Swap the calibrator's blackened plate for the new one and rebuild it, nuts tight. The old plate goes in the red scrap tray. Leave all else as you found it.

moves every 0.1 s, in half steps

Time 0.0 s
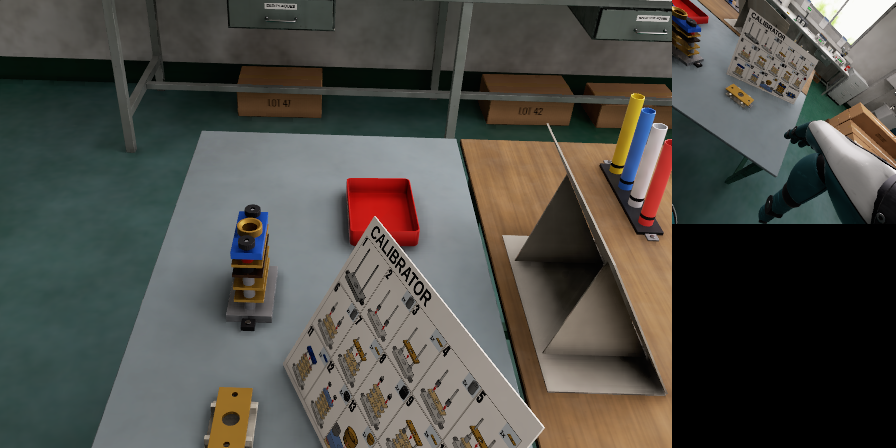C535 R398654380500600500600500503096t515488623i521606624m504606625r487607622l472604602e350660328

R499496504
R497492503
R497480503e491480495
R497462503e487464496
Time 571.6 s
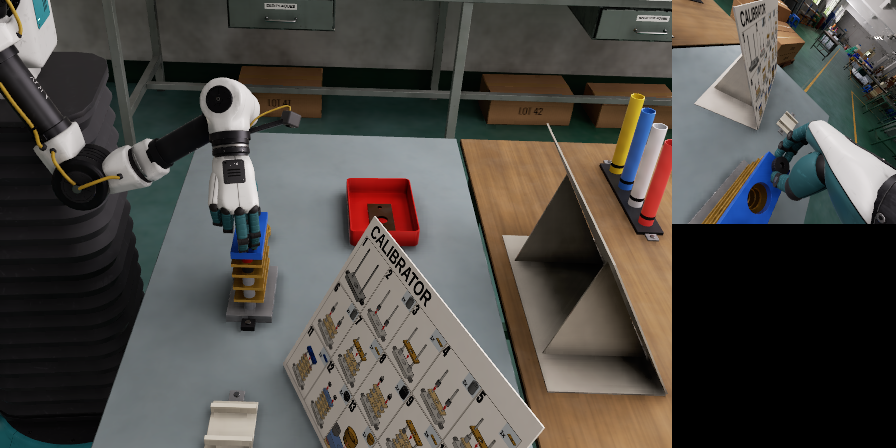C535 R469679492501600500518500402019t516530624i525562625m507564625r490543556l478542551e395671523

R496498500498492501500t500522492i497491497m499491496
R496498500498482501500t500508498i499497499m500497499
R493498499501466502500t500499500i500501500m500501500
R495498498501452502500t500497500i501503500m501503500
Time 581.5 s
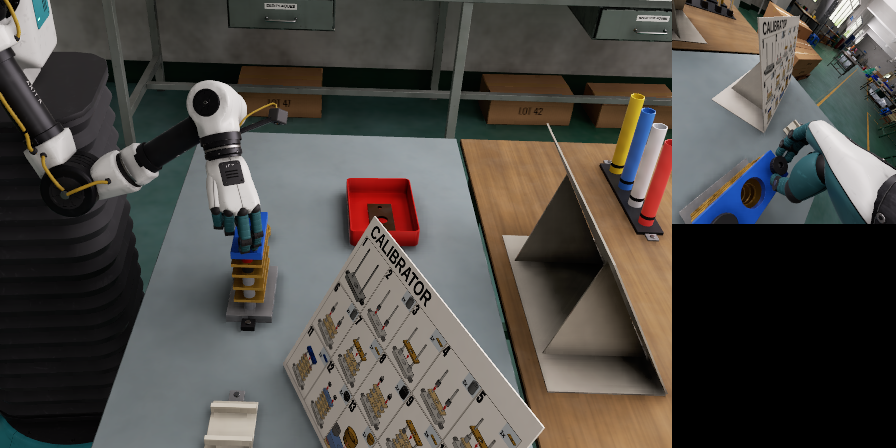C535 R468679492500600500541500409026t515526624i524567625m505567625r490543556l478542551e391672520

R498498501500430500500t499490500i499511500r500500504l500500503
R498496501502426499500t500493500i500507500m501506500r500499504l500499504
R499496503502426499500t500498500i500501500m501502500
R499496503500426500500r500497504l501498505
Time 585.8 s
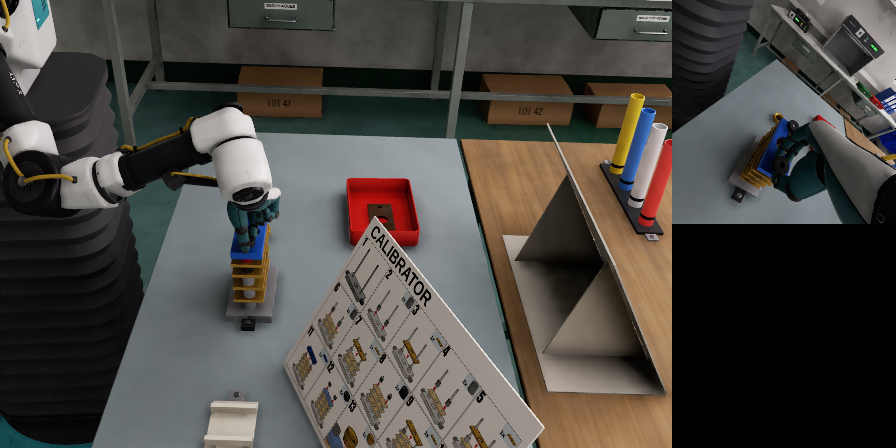C535 R469679492500600500499500600019t515529624i524563625m505563625r490540562l479539556e397648481

R497494504500506500500r500500497l500500498
R497494504500514500500r500501497l500500498
R497494504500524500500
R498494501500532500500m501487494r500501498l500501498
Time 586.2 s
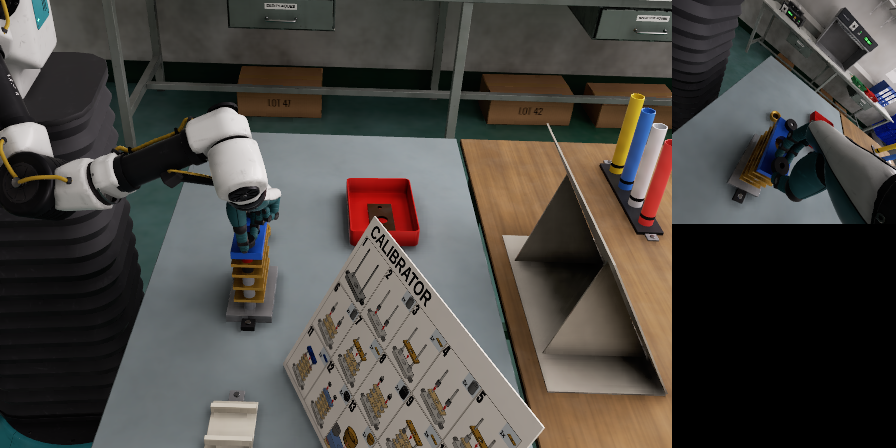C535 R469679492499600500508500600019t515529624i524562625m505563625r490541559l479539553e394648479

R498494501499538498500
R496496502499540498500
R496496502500542500500r500501499l500501499
R496496502500542500500
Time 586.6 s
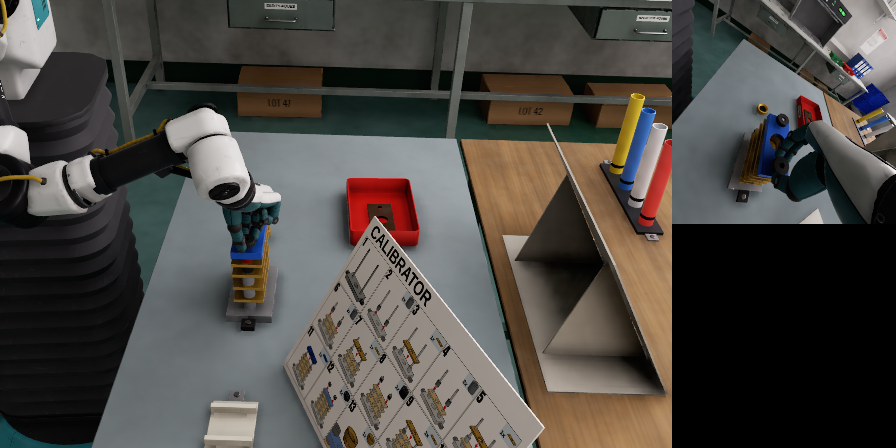C535 R469679492500600500534500594019t514529624i524563625m507564625r490541557l479541552e386646473

R498496501500542500500
R496496502500542500500r499501499l500501499
R498496501500542500500
R498496501500542500500
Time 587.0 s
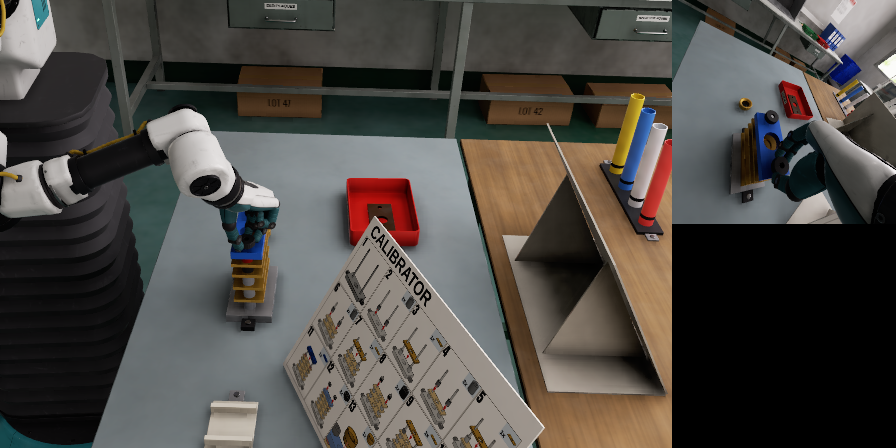C535 R469679492499600500559500581019t514529624i525563625m507564625r490542556l478542551e378643468

R498496501499540498500
R498496501499542498500
R498494501500542500500
R498496501500542500500t505527490
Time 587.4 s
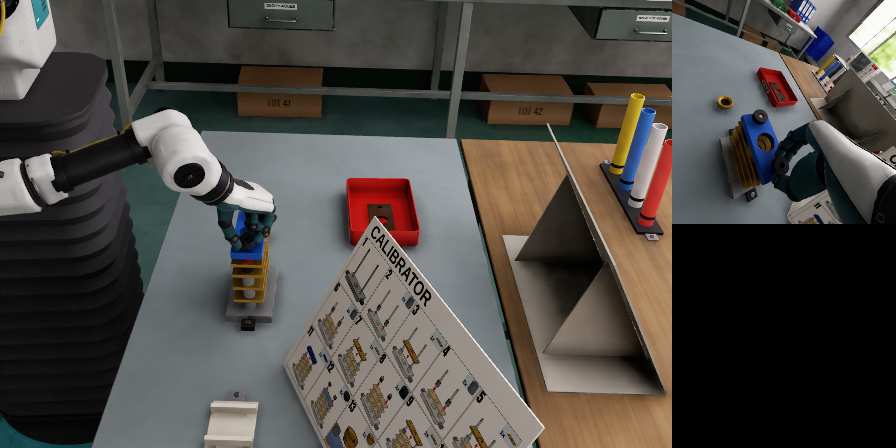C535 R469679492500600501579500562019t514529624i525563625m507564625r490543556l478542551e372641465

R498496501500542500500
R496496502498542501500
R496496502498542501500
R496496502500540500500
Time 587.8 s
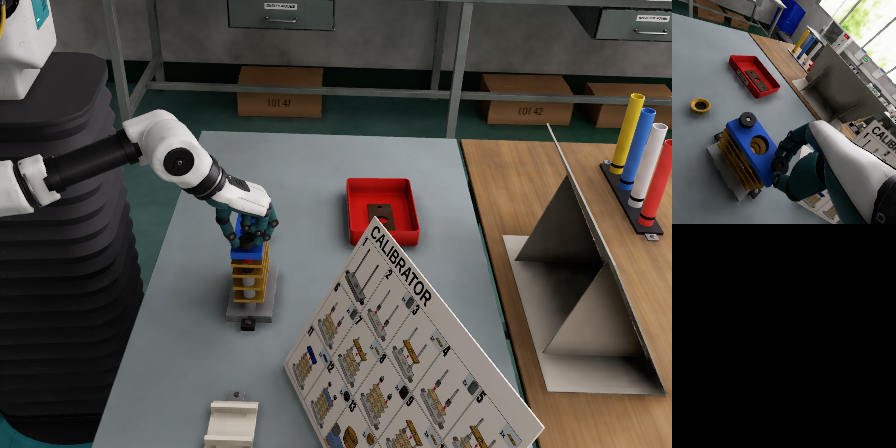C535 R469679492500600501592500540019t516529624i525563625m507564625r490543556l478542551e369643465

R498496501500540500500
R498496501498542501500
R497496504498542501500
R497496504498542501500
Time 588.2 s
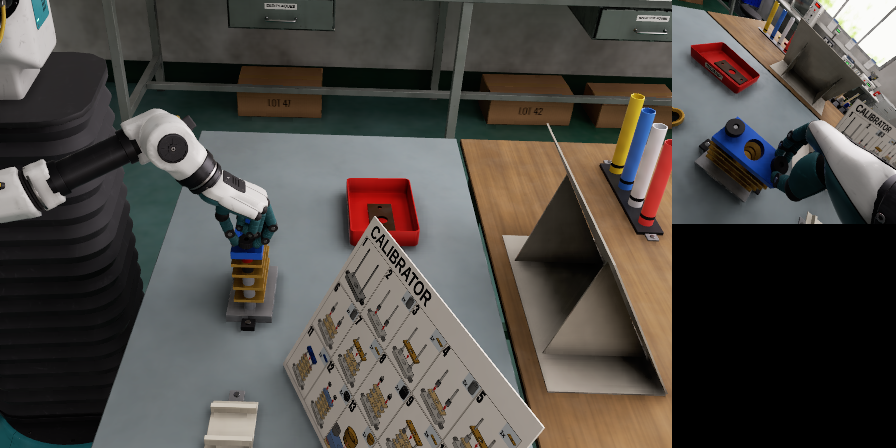C535 R469679492500600501599500514019t516529624i525563625m507564625r490543556l478542551e368650471

R499496503500542500500
R499496503500542500500
R496496502498542501500
R499496503498540501500
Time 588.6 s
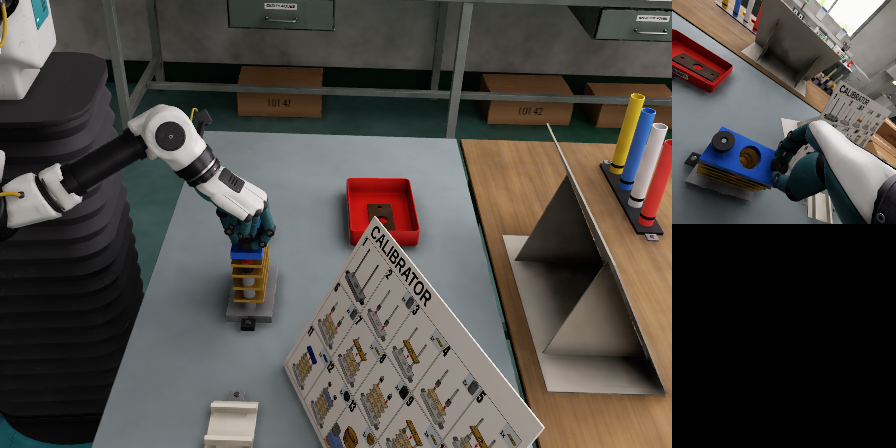C535 R469679492500600501598500482019t516529624i525563625m507564625r490543556l478542551e371661482

R499496503498540501500
R499496503500542500500
R499496503500542500500
R499496503498540501500
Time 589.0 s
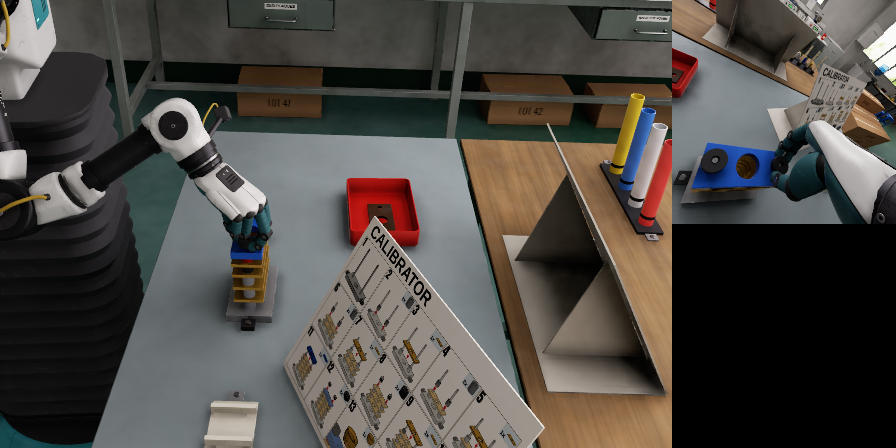C535 R469679492500600501589500455019t516529624i525563625m507563625r490543556l478542551e376668495

R499496503498540501500
R498496501498542501500
R498496501500542500500
R498496501500542500500
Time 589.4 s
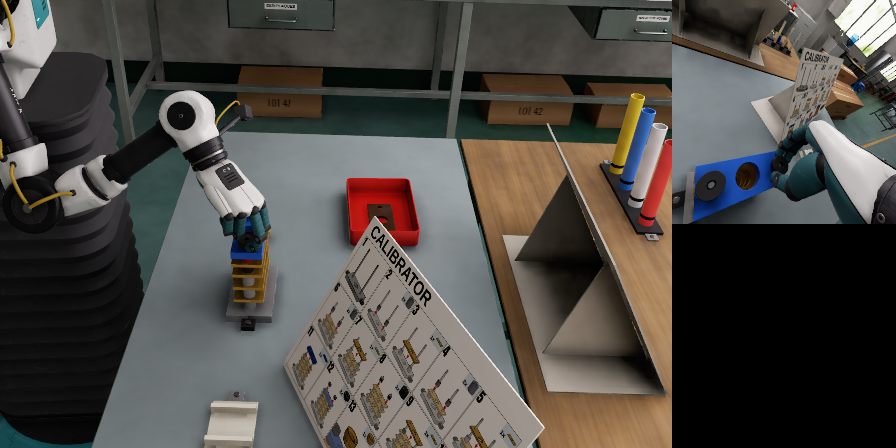C535 R469679492500600501573500432019t517529624i525563625m507563625r490543556l478542551e381672507

R498496501498540501500
R498496501498542501500
R498496501500542500500
R498496501500542500500t501527490
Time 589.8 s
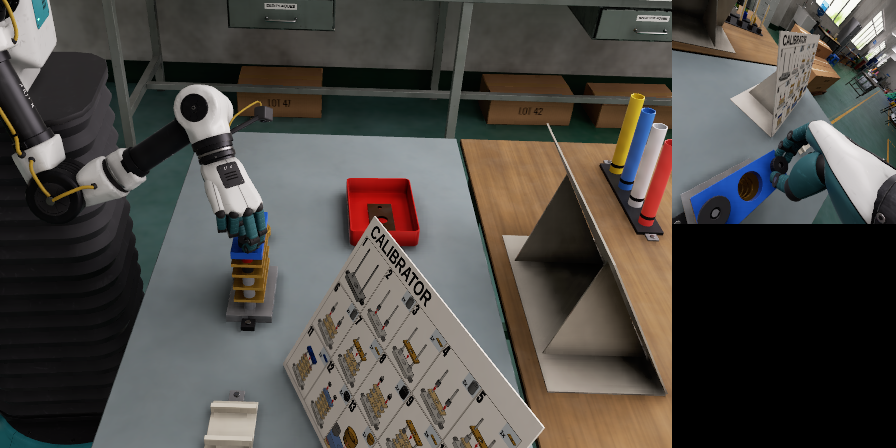C535 R469679492500600500552500414019t517529624i525563625m507563625r490543556l478542551e387673516

R498496501500540500500
R498496501498538501500
R498496501498536501500
R498496501500530500500
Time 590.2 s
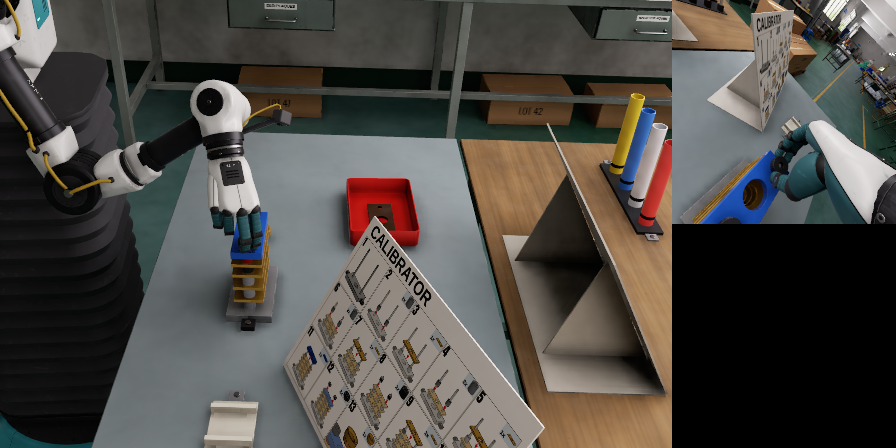C535 R469679492500600500528500404019t517529624i525563625m507563625r490543556l478542551e392672521

R498496501500520500500
R498496501500512500500
hold
hold
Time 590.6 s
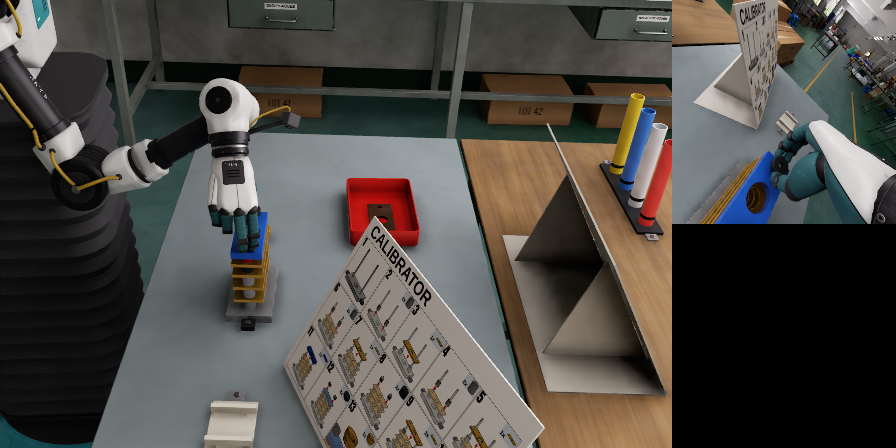C535 R469679492500600500518500402019t516529624i525563625m507563625r490543556l478542551e395671523

hold
R498496501500490500500t500514496i498493498m499494498
R498496501500480500500t499500500i500499500m500499500
R496496502500466500500t500498500i500502500m500502500
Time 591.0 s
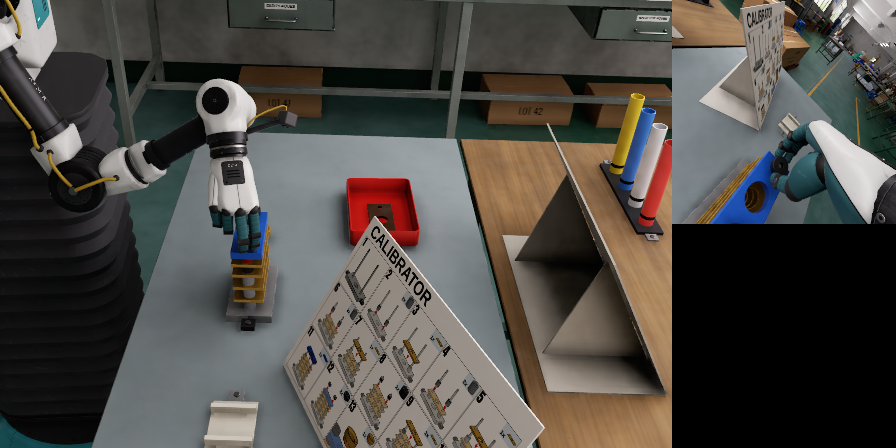C535 R469679492500600500526500403021t516527625i525563625m507563625r490543556l478542551e394671522

R496498502500454500500t500497500i500504500m501504500
R497498504500440500500t500491500i500511500m500511500r500499502l500499501
R499498503500430500500t499490499i499511500m500511500r501497503l501497503
R498496501499426498500t499494500i499507500r500498506l500499504
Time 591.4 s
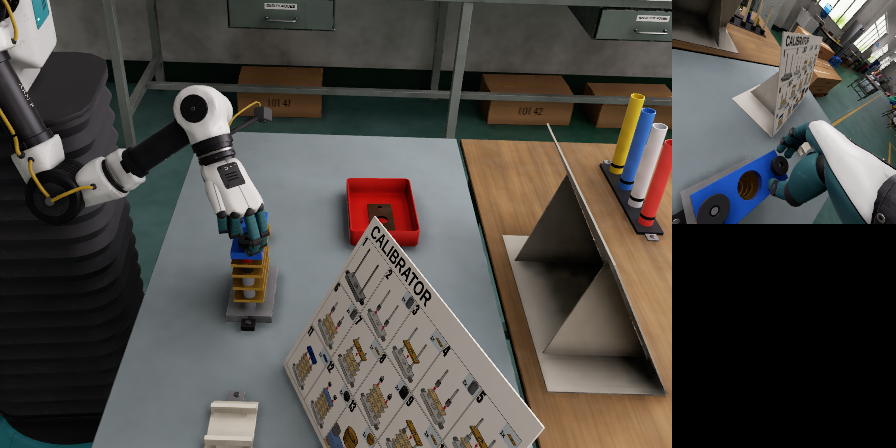C535 R469680492500600500562500422041t516518624i524574625m507574625r490540558l478540553e386673515

R498496501499426498500m499502500r500499504l500499503
R496496502502428499500t499501500r500500503l501499505
R497496504502428499500r500500502
R499496503502428499500r500500502l501500504
